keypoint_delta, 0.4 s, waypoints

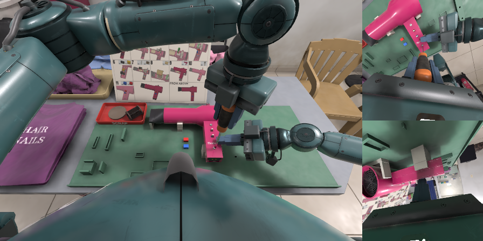R 124 416 250, -86 46 24, -27 0 -96, 0. L 102 274 223, 0 100 0, 73 0 -68, 29. Base. Head 0 52. Camera 509, 0 78 62, 100 0 0

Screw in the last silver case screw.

R500502500501503499501502499 L504498500485501536516501465 B500500500
